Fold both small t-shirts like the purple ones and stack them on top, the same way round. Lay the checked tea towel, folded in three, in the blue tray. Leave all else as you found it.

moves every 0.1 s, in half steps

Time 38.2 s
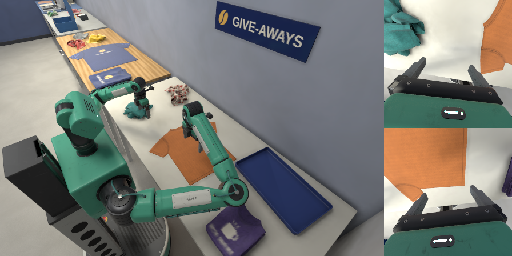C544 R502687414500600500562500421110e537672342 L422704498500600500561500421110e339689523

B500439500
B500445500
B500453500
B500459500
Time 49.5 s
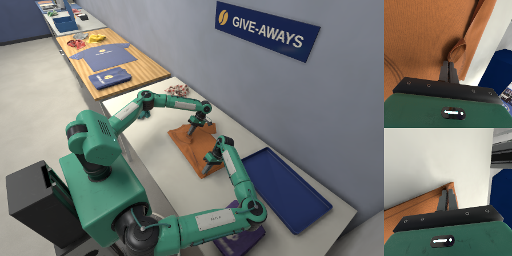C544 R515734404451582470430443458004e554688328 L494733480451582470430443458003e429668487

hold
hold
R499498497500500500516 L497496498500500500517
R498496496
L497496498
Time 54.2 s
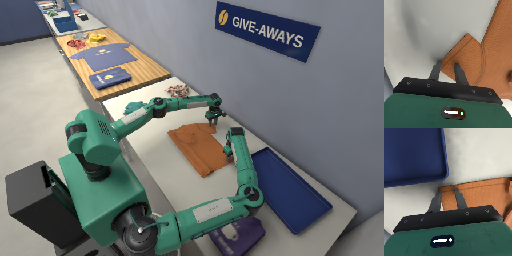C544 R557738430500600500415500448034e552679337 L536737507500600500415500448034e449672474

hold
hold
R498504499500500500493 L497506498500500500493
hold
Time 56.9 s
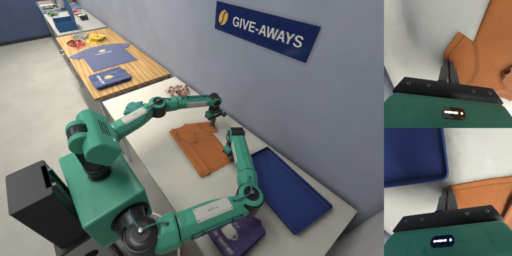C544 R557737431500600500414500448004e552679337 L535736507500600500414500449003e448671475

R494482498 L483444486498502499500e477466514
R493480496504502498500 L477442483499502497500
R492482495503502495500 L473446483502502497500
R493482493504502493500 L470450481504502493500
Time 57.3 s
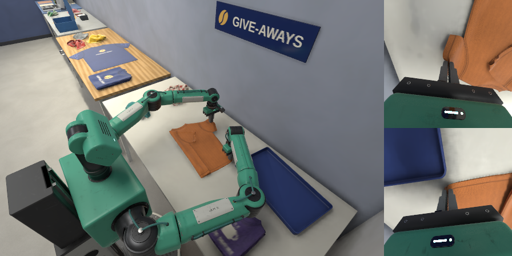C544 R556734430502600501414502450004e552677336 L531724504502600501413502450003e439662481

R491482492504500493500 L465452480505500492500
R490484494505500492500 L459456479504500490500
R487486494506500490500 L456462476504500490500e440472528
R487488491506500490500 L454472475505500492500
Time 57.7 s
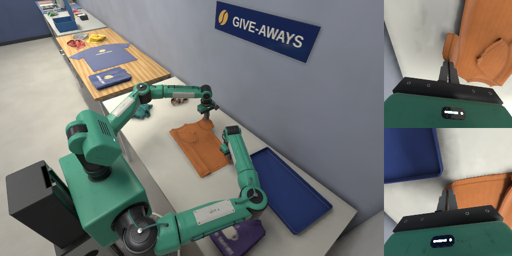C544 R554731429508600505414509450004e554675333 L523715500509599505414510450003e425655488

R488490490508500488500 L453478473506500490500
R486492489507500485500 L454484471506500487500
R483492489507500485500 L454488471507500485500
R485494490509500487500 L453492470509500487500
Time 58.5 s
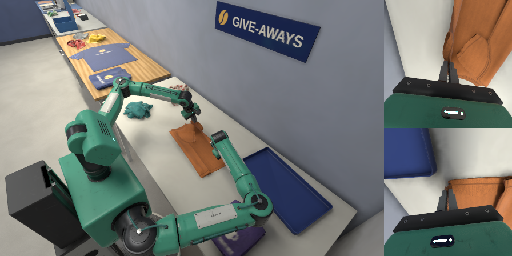C544 R548729425529594517418534453004e556673326 L503713488529594517419534453003e395652497

R487502491509500482500 L455518474511500483500
R489504491509500482500 L458522473511500483500
R489506491511500483500 L461528475508500484500
R490510494511500483500 L464534475508500484500
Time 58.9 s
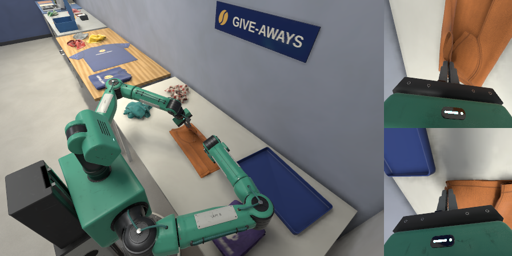C544 R545730424541588524424547456004e556674324 L494718483541588523424547456003e384656498

R492510495511500483500e499502502 L466538478511500483500e462526504
R492510495511500483500 L470542481511500483500e467526503
R493510493509500482500 L476538482511500483500
R494508494507500485500 L481532485509500487500
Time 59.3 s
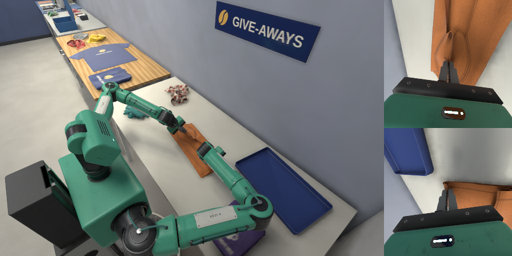C544 R543733423552580530431560460004e556675324 L487727479552580530431560460003e376662499

R495504497506500490500 L487524491506500490500
L492514495504500493500
hold
hold
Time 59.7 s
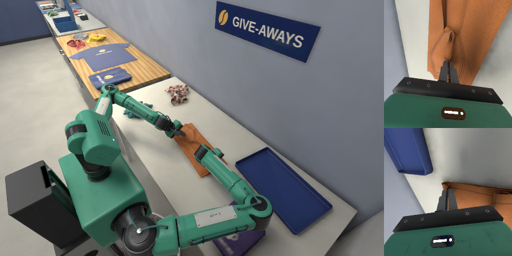C544 R543733423555577532433564461004e556676324 L485731478556576532434565462003e374665499

R499498497501500498500
hold
hold
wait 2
L501498498
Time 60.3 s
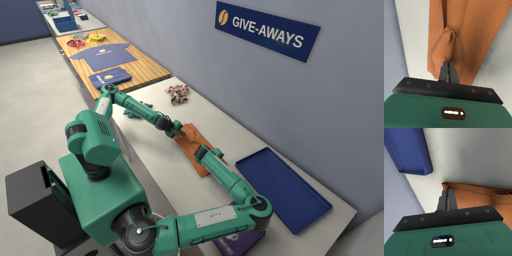C544 R543733423555577533434564461004e556676324 L485730478556576532434565462003e374665499

L503498499
hold
hold
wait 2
R499498497500500500515 L498496499500500500515
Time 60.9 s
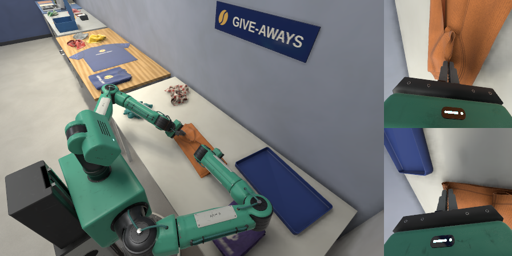C544 R543733423555577532434564461004e556676324 L486731478556576532434565462003e374665499

R500496496500500500514 L498494499
R499492497 L499492497
R499492497 L500492496
hold
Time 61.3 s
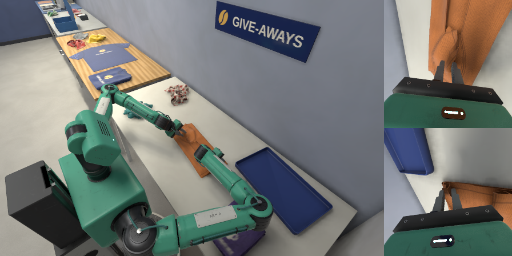C544 R543732423555577532434564461018e556675324 L486729478556576532434564461018e374665499

R499498497
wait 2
R492500495499500502500 L492498495499500502500
R483500489498500503500 L482498491498500503500
R472498484497500505500 L472494484497500505500
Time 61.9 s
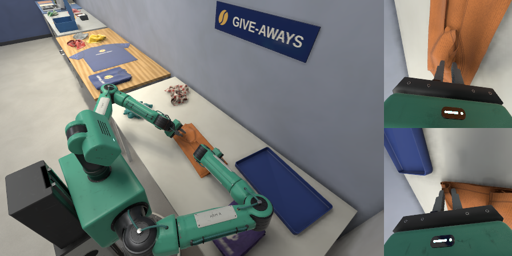C544 R541733422555578532433563461018e556675324 L484729477555577532433563461018e372665499

R467496481496500507500 L467492481497502508500
R467494477494498510500 L469490478495504511500
R470486476487492513500 L475488477494506517500
R473470476483486515500 L479476473495510523500e513468499
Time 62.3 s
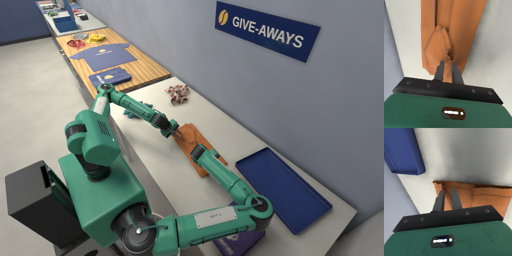C544 R534731417548583528430556455018e556674323 L477728473549583527427556461018e369663498

R475458477479484518500 L483466470494512525500e524460496
R473456476479480518500 L491466470494516527500
R472464477479478518500 L498470473493518526500
R474470478480478516500 L506474475492520523500
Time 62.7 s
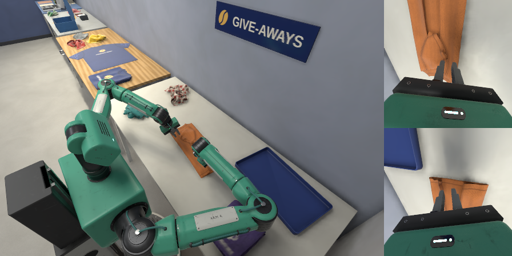C544 R528723413533592521432539438018e557668321 L475721467535592519414539468018e374655498

R475470479483476515500 L509476475493522522500
R477472476485474516500 L512478474493522522500
R479476473484474518500 L514480471493522522500
R482478472485474516500 L519482467493524522500
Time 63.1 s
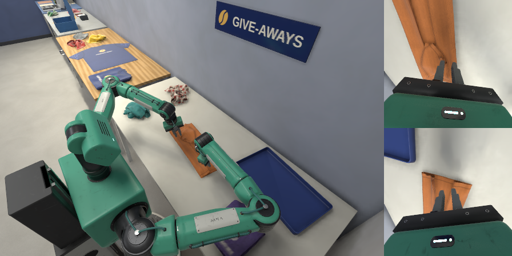C544 R523717408518597514441522422018e557665318 L478717462521597509404522481018e384650497

R484480473485474516500 L520484465493524522500
R484482473483474515500 L520486465493524522500
R486484474483476515500 L523486465494522520500e568482486
R488490478487480513500 L520490472495518516500
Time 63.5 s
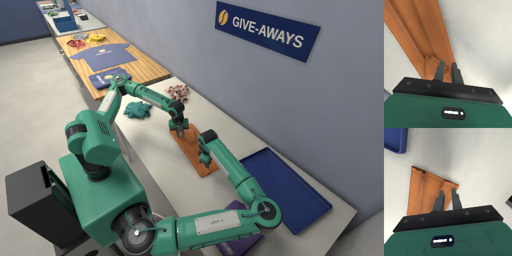C544 R520714403505600504456506410018e557664316 L483714455506600502400506498018e397646495

R492496483492486509500 L516494482497512512500
R495498490495492504500e500496500 L508496491498506506500
R498498496499498502500 L502498497499502502500
hold
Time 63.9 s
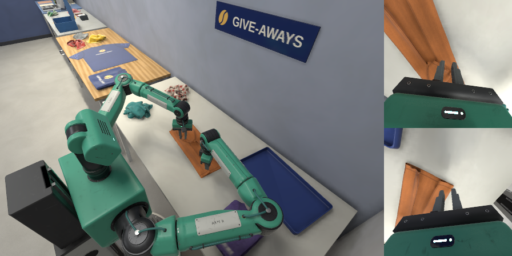C544 R519713401500600500462500407018e558664316 L485713453500600500400500504018e403645494

hold
hold
B501505496
B502515490
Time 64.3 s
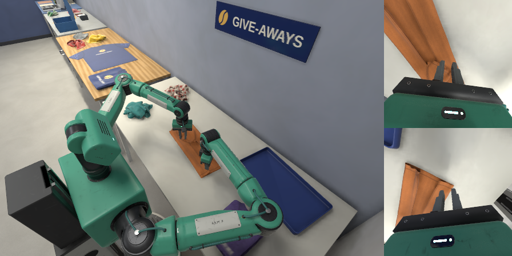C544 R519713400500600501462501408018e557664316 L485713453500600500400500505018e403645494

R497498501 B504527483
B505537476
B507546471
B508554466
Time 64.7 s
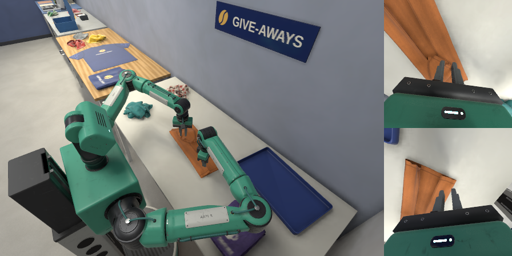C544 R516713406500600501456501410018e548664319 L485713461500600500401500511018e406645508

B509560462
B510564458
B511566457
B511566458
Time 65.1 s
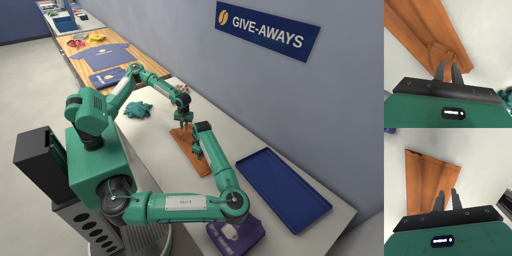C544 R510713417500600501445501416018e532664326 L487713474500600500403500523018e414645531

B510564459
B509559462
B508554465
B507547470
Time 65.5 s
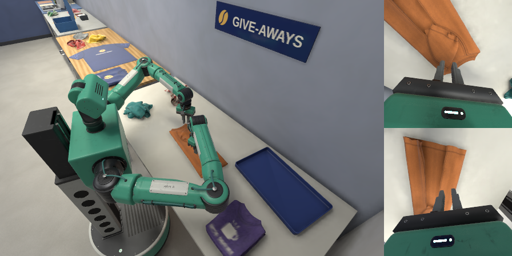C544 R506713428500600500436500423018e517664335 L489713488500600499406500534018e423645552

B506538476
B504527482
B502516489
hold
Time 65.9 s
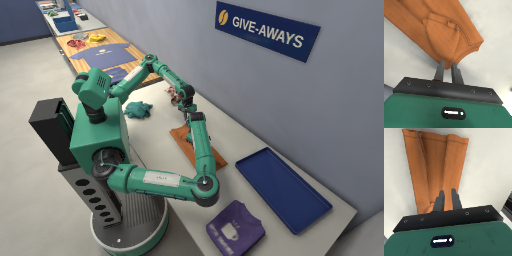C544 R505713433500600500431500427018e510664339 L492713494500600499408500540018e429645561

hold
hold
hold
hold
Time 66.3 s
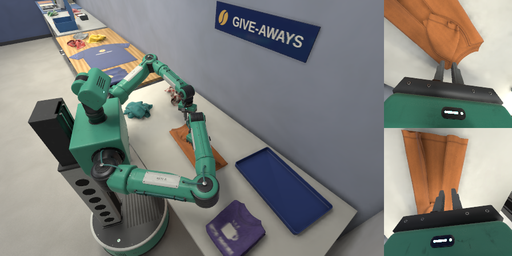C544 R505713432500600501431501427018e510664340 L492713493500600500408500540018e429645562

hold
hold
R498498489501492498520 L510498488500504500520
R499496480499484497500 L525498476499508502500
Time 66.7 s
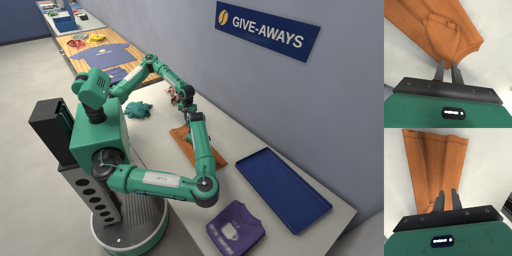C544 R505713432501600501433501426019e510664339 L492713493500600499409500541027e430645561

R501498465499476497500 L541498462499512502500
R502502456499470497500 L551498454499514502500
R503504454500466496500 L554500445496516502500e561504449
R503504459500466496500 L553500439496516502500e563504443
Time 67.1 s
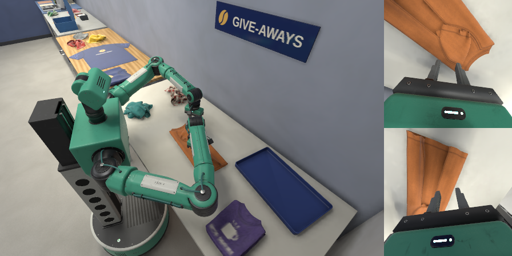C544 R505714424503600501451502413038e508665331 L503713483498600498413499550038e442646552

R501504461500466496500 L552500438498516503500e561508442
R503504462500466496500 L552500438496516502500e558510440
R505506465499466497500 L549502439497516501500
R505506470498466496500 L549504441497516501500
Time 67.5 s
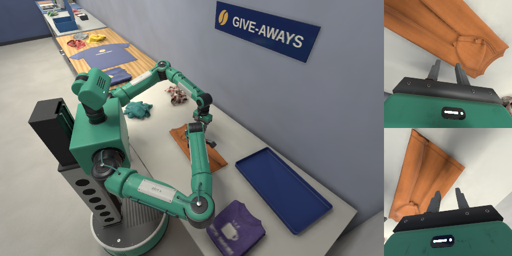C544 R506715416506600502475504403038e504666322 L514714470495600496420498560038e454648539

R506506473499466494500 L548508440497516501500
R507506474500464496500 L547510438496516502500
R508506477500466496500 L546504439496516502500e544514428
R507508481500466496500 L547504442497516501500
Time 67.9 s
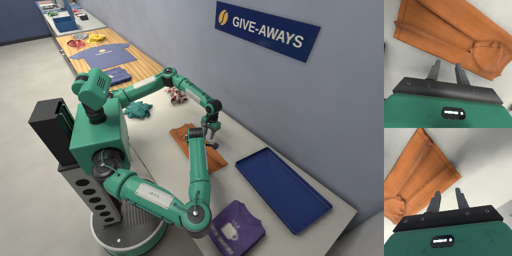C544 R508717410508600504501504400038e501668315 L525716457491599495428498570038e464651525

R508510484499466494500 L546506439497516501500
R510512488498468496500 L545514436497516501500
R510520492498468496500 L541524432497518501500
R510528495498468496500 L536534428496518500500e531536411
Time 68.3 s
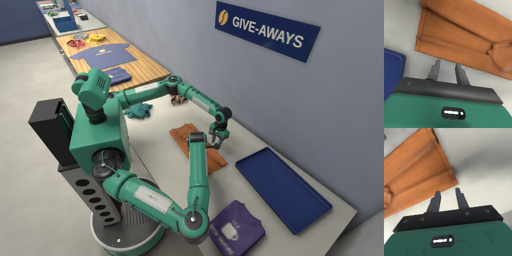C544 R511720407510599506526503403038e499670311 L535719442489599494438498578038e471657507

R512534496499468494500 L532542423496518500500e525536405
R513536499499470494500 L530542424496518500500e520540401
R510530499498476496500 L522534436498514499500e513536413
R506518502498482496500 L515522458498510499500
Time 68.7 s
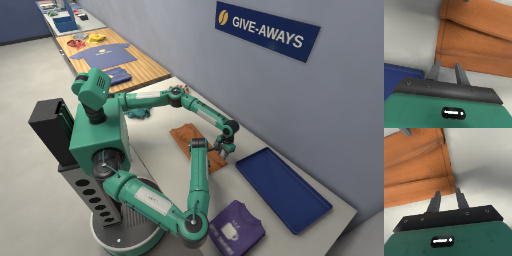C544 R514728406512599507546500411038e499673310 L542728426487599493448499586038e476664488

R501508503499490497500 L506510480
hold
hold
hold
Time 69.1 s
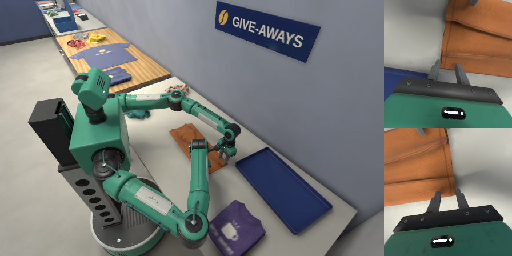C544 R514729406512599507550500414038e499673310 L543729424488599493450500587038e476666484

hold
hold
R498498503 L498498503
R497498505 L497498505
hold
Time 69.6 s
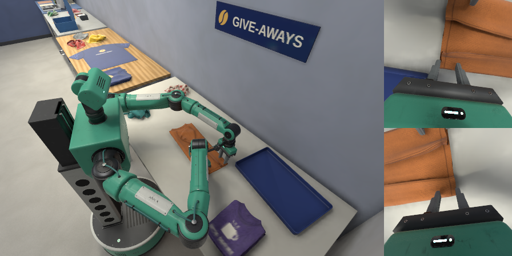C544 R514729407512599507550500413038e499673310 L543729424488599493450500587038e476666484

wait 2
R496500502 L497500501
R496506502 L496506502
R497512501 L495512504
R499514502 L495516504
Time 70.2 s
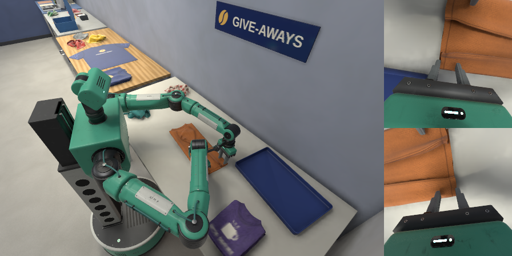C544 R514731407512599507550500414038e499674311 L543731424488599493450500587038e476667485

R497516501 L497518505
R494516501 L497516505
R494518501 L494516506
R498516503 L494516506
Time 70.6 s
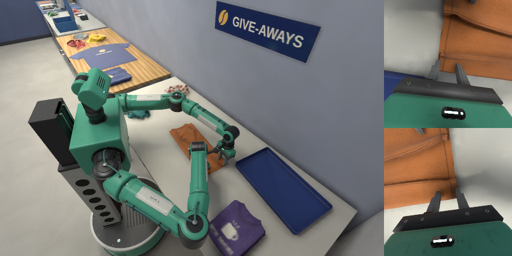C544 R514735407512599507550500413038e499676311 L543735425488599493450500587038e476669486

R499512502 L495514504
R499508502e502496504 L496510502
R499504502e502496504 Le502504494
hold
